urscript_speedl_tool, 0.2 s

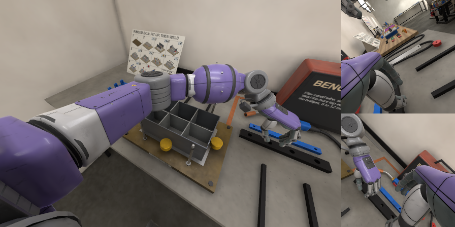R 415 178 121, 0 100 -1, 25 1 97, 63, tips 15 7 124, 23 86 126, 6 86 125, -10 40 66. L 354 347 212, 19 96 -19, -83 26 50, 23, tips 15 -28 124, 21 -66 125, 4 -67 125, -12 -68 122. Base. Camera 433, 0 71 70, 100 0 0

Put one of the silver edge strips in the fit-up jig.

speedl(in_tool([0.000, 0.000, 0.000, 0.00, 0.00, 0.00]), a=5) # right
rq_move(87) # right
set_thumb([0.000, 0.000, 0.000]) # right
set_index([0.000, 0.000, 0.000]) # right
set_middle([0.000, 0.000, 0.000]) # right
set_ring([0.000, 0.000, 0.000]) # right
speedl(in_tool([0.084, -0.147, 0.110, 0.14, -0.08, 0.02]), a=5) # left
rq_move(187) # left
set_thumb([0.000, 0.000, 0.000]) # left
set_index([0.000, 0.000, 0.000]) # left
set_middle([0.000, 0.000, 0.000]) # left
set_ring([0.000, 0.000, 0.000]) # left
set_base([0.000, 0.000, 0.00])
